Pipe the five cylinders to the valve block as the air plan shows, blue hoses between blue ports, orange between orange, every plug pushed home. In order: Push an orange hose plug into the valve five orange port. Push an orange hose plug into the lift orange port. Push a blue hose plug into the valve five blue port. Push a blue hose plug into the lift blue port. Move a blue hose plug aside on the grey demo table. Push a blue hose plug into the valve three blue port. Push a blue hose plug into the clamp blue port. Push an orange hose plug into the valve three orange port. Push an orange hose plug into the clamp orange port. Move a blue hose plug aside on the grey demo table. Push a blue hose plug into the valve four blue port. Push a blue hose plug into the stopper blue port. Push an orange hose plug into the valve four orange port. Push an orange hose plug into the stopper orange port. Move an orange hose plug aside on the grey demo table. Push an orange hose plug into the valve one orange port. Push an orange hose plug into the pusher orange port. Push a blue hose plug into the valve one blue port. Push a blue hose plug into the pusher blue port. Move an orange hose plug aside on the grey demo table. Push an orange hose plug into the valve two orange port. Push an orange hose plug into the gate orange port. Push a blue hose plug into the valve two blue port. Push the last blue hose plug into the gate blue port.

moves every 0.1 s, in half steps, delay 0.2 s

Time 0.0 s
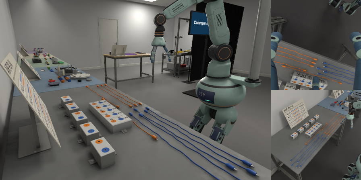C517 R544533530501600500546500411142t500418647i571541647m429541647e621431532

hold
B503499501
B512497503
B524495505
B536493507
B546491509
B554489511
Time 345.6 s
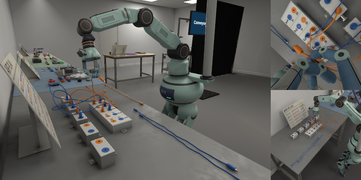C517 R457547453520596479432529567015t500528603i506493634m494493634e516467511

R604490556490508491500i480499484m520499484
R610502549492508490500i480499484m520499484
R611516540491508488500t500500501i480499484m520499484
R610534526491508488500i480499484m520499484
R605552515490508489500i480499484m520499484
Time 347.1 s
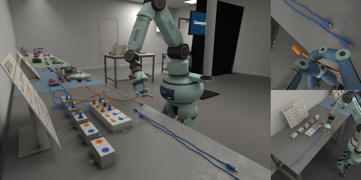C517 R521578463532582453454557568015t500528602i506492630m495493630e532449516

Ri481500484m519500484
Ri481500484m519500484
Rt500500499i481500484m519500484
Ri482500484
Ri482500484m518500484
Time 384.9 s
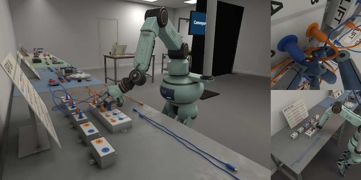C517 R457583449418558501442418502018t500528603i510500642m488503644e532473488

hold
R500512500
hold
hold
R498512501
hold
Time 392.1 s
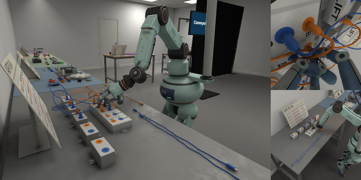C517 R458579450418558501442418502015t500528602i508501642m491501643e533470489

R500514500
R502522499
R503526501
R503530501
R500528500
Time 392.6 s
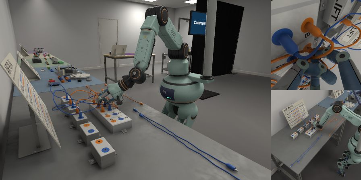C517 R457580450418557501443418502015t500528602i508502642m491503643e533471489

R500522500
R500512500t500500501
R498502501
R498500501
hold
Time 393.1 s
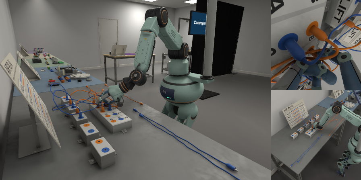C517 R457582450418557501443418502018t500529602i508506643m491507644e533472488

hold
hold
Rt500500499i496500497m505499495
Ri510506499m490506499
hold
Ri510505498m490505498
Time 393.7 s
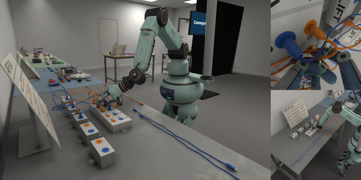C517 R457581450418558501442418502018t500529602i509504642m490505643e533472488

Rt500500501i506503503m495502502
Ri500500505m501500504
Ri495498503m505498503
Ri496499503m505498503
hold
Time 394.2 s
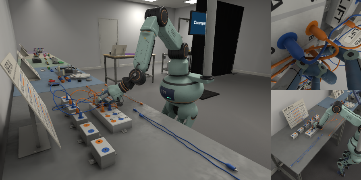C517 R457582450418558501442418502032t500529602i519510644m481511645e533472488

hold
hold
hold
R521486499
R542468499i499500500
R551448500
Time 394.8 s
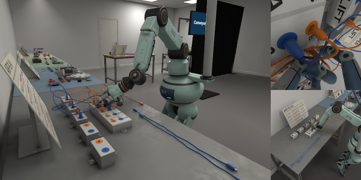C517 R458582450419558501442418502027t500529602i516509646m485509647e533472488

R547432500
R528420500
R511418500
R502424499
R500436500
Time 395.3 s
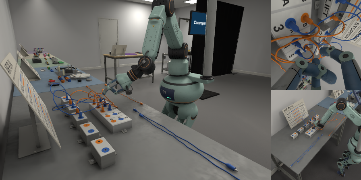C517 R468564449418558501442418502026t500529602i515509646m485509647e542459493

R500462500
hold
hold
hold
R489498534502504499500
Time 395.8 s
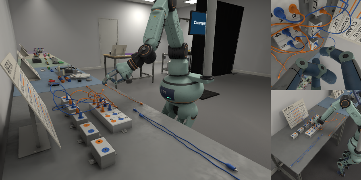C517 R468553449419558501442419502026t500529603i515509646m485509647e546451499

R479496570508508497500
R472496591528502494500
R471496600548494491500
R468494605563486485500
R468496603571482478500
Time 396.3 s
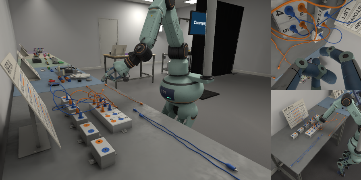C517 R464553465421560511439421491026t500529603i515509646m485509647e544449504

R466496606573480471500
R466494606569480468500
R465494609565480463500
R465496609561480458500
R465498607556480454500
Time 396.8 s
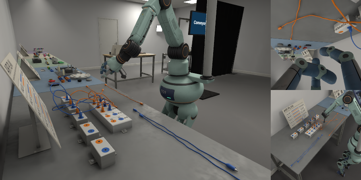C517 R456551495432564537430462439026t500529602i515509646m485509647e540446512

R465502609552480449500
R466514606548480444500
R465528602542478440500
R469548590536474436500
R473566578531472433500
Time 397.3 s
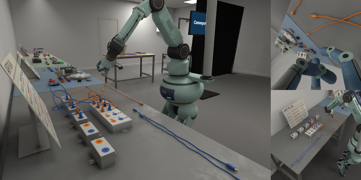C517 R449553525456569558442528423026t500529602i515509646m485509647e531448520

R480580556525468433500
R486588537519466436500
R490584525512470446500
R492574520506478459500
R494560517504488475500
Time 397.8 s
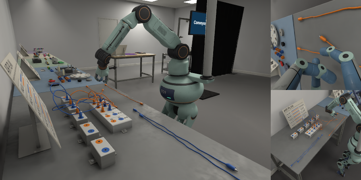C517 R444573542484574566494566425026t500528603i515509646m485509647e513463523

R496546512
R498526507501500497500
hold
R500500500
hold
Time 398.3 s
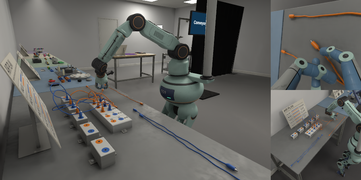C517 R443586545491574567510567427026t500529602i515509646m485509647e505475523

R499502503
R495506517
R493510532500502500500
R492512541
R491514539498502501500
R494520524
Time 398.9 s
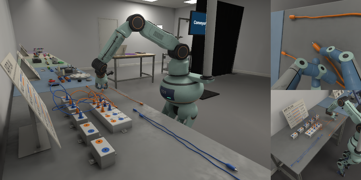C517 R443587549492574567510567427026t500529602i515509646m485509647e504476525

R498524507
R500526500
R500524500
R500516500
Ri501503501m499503501
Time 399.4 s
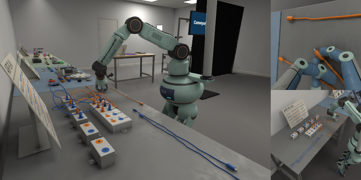C517 R442593554492575566509567426026t500529602i515509646m485509647e501480527

Ri502506503m498507502
Ri502510504m497511503
Ri491501501m509502501
Ri479492487m521493488
hold
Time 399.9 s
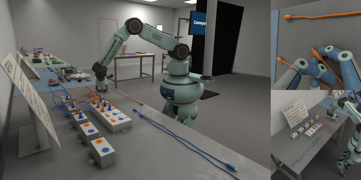C517 R441594554492575566509567426023t500528603i514506646m486506646e501481527

Ri482495488m517496489
Ri484500491m516500491
Ri485502493m516500492
hold
hold
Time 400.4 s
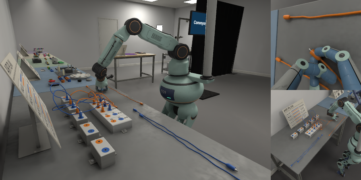C517 R441595554492575566509567426018t500528603i510499643m488502644e501481527

hold
hold
Ri510506499m490506499
hold
Ri510505498m490505498
Rt500500499i507503499m488507499
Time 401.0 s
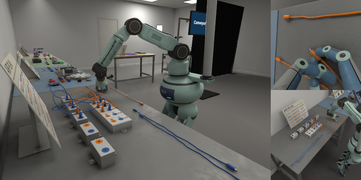C517 R442595554492575566509567426020t500529603i512502643m487503643e501481527

Ri503502501m490507502
Ri499500502m494506505
Ri496498503m505501504
Ri492496502m512499502
Rt500500501i497498501m513500502
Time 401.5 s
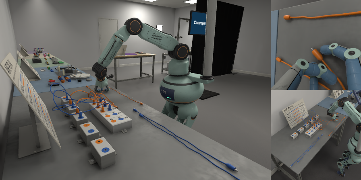C517 R442594554492575566509567426034t500529602i521506642m476507641e501481527

Ri499500499m513501501
Ri503502498
Rm500504501
Ri502502498m491506501
Ri501501499m489504499
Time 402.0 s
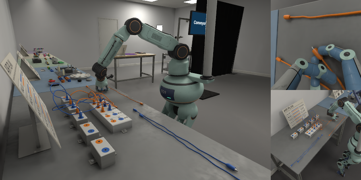C517 R441594554492575566509567426022t500529602i517504643m491504644e501481527

Rt500500499i500500501m488502498
R499496498m487502499
R502474487i499499502m486504501
R504452475i498500502m498502503
R505456462t500500501i497502503m507501504
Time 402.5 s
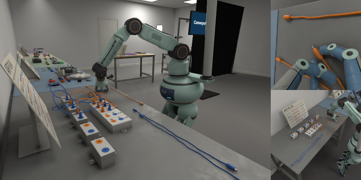C517 R442594554492575566509567426031t500529602i519505642m479505641e501481527

R507476455m511500503
R504492469i498502502m509500502
Ri498502501
hold
hold
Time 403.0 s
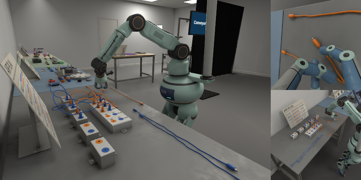C517 R443586545492575566509567426028t500529603i516507646m482508646e505476523

R499504520500506500500
R499510539500510500500
R499514545500512500500
R500514540500512500500
R499518526
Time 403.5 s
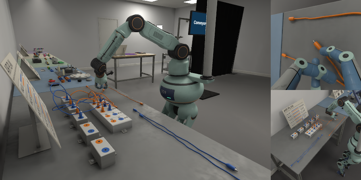C517 R443587549495575566506567426026t500529603i515509646m485508646e503477525

R500526511
R500528500
R501524497
R502514499
Ri500503501m500503501
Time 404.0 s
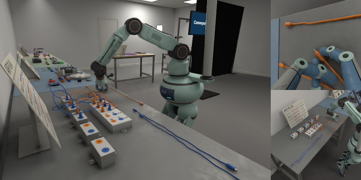C517 R443593555498575567502567425026t500529603i515509646m485508646e500481528

Ri501507503m501507502
Ri502510504m501511503
Ri490501501m512502500
R501508502i479491487m522492487
Rm519492488
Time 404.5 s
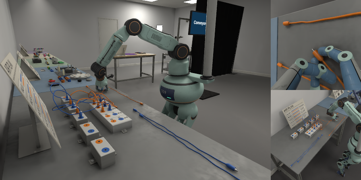C517 R443594555498574567502567426024t500529603i514506646m485506646e500482527

Ri482496488m517495489
Ri483501491m516500491
Ri484502492
hold
Ri486502494m517498491
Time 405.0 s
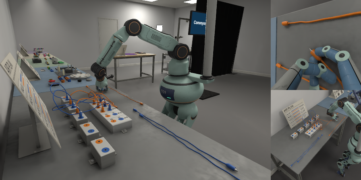C517 R443595555498575567502567425018t500529603i511500643m488501644e500482527

hold
hold
Ri481494487m520493487
hold
hold
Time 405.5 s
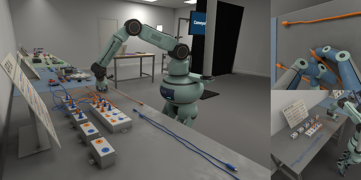C517 R443594555498575567502567425018t500529603i510501643m488502644e500482527

Rt500500499i483500491m520495488
Ri483502492
Ri484503492m520495487
Ri484503493m520494487
hold
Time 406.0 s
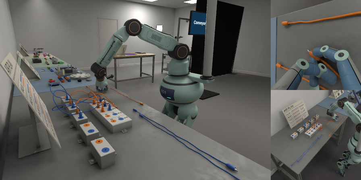C517 R443595555498575567502567425018t500529602i509496640m488501644e500482527

hold
R500474500
R498446501498502501500
R497420497485504501500
R493404492469506503500
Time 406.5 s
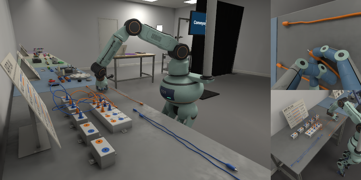C517 R443593555498575567502567425018t500529602i509496640m488500643e501481528

R484396478455508504500
R473400461448508504500
R463404445444508505500
R460412436444510505500
R456418433444510505500
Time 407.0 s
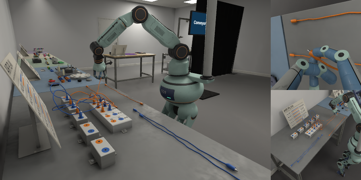C517 R440568549498591541496541409018t500529602i509496640m488500643e511461536

R456422431443508506500
R455422429443508506500
R455424429443510506500
R452430426442510504500
R446442422440508505500
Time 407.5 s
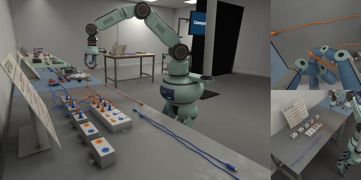C517 R428546530493599492486491401018t500529602i509496640m488500643e515456542

R439470420441508507500
R435502422443510506500
R439546433443510506500
R448582446443508506500
R462604461455508506500
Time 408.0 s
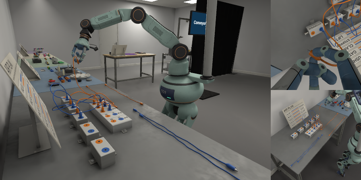C517 R413534508484582445481443420018t500529602i509496640m488500643e507464546

R476614468470506505500
R486612467
R489602464494502500500
R490582455
R488560451
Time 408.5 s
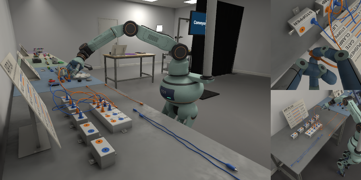C517 R403559496478559422480419444018t500529602i509496640m488500643e495485547

R489544453
R489530459
R494514477
hold
hold
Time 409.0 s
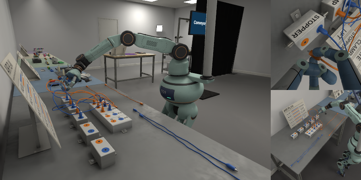C517 R400574484478558422480419445018t500529602i509496640m488500643e491499541

hold
hold
hold
R502512499494508489500
R506522498489516481500
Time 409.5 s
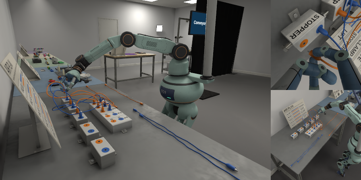C517 R399574483478558422480419446018t500529602i509496640m488500643e491500540

R504518499490512484500
hold
hold
hold
hold
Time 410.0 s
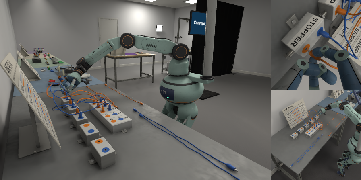C517 R400578483477555420468418453018t500529602i509496640m488500643e491502541

R501502497
R501506497
R502510499
R500512500
hold
R500504500
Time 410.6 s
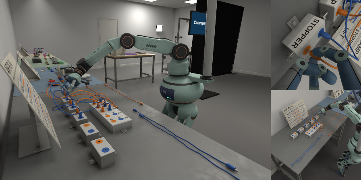C517 R400579483477555420468418453018t500528602i509496640m488500643e491502541

hold
hold
R501508502
R501512502
R501512502
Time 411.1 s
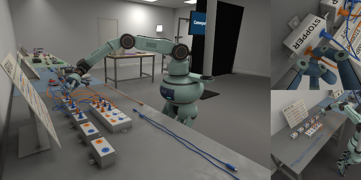C517 R400579483477555420468418453018t500529602i510496641m488501644e491503541

R500512500
R500514500
hold
R501506497
R501500496
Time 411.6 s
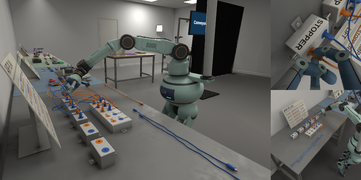C517 R400581483477555420469418453018t500528602i510498641m489504644e490504541

R501498496
hold
hold
R500502500
Rt500500501i505504502m502500497
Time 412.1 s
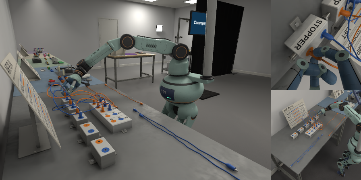C517 R400580483477555420468418453018t500529602i510497641m488502644e491504541

Ri512507501m490506499
Ri510506499m490505498
Ri511506499m489505498
Ri503505503m498503502
Rt500500499i497504504m504501504
Ri493502504m508499503
